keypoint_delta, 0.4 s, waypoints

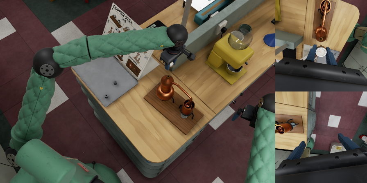R 465 951 310, 0 100 0, 88 0 -47, 110. L 141 901 587, 0 100 0, -74 0 -67, 31. Camera 1291, -1 90 44, 100 1 0

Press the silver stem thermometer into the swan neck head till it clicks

R500499500499501499499501499 L503552498512500508492499495
